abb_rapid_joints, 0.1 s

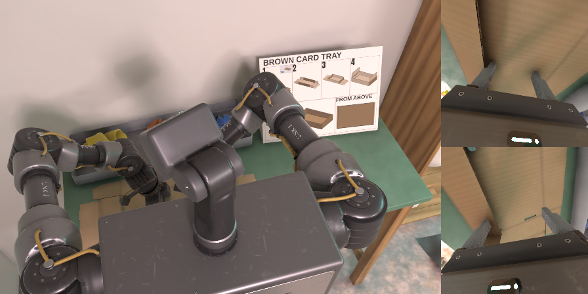R joints 83 -1 -125 106 -64 -33 -68, 433 -54 48, 32 -1 -95, 95 -7 32, 109. L joints 80 16 -123 94 -41 -7 70, 460 76 17, -2 -26 -97, 100 -8 0, 76. Torso joints 875. Base. Camera -244 54 1203, 59 -14 -79, -25 -97 -2
T_ROB_R: MoveAbsJ [82.8,-1.3,-125.1,105.9,-64.3,-33.4,-68.4], vmax, fine, tool0;
T_ROB_R: g_MoveTo 109.1;
T_ROB_L: MoveAbsJ [79.5,15.7,-122.6,93.5,-40.6,-7.2,70.2], vmax, fine, tool0;
T_ROB_L: g_MoveTo 75.9;
Set_torso [875.1];
Set_base [0.0,0.0,0.0];

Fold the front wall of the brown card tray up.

T_ROB_R: MoveAbsJ [83.3,-2.3,-125.3,107.9,-66.6,-34.9,-64.8], vmax, fine, tool0;
T_ROB_R: g_MoveTo 110.0;
T_ROB_L: MoveAbsJ [78.8,15.5,-122.9,92.6,-40.1,-7.3,69.6], vmax, fine, tool0;
Set_torso [874.0];
Set_base [0.1,0.0,0.0];
